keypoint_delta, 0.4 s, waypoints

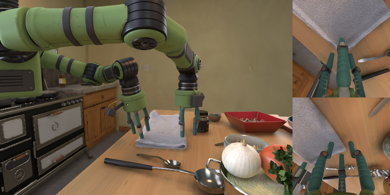R 139 217 635, 0 100 0, 98 0 -17, 42. L -20 222 654, 20 97 14, 88 -11 -46, 47. Camera 271, 0 15 99, 100 0 0

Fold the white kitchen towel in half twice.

R501531502500499498500500499 L499532495497500502504500494
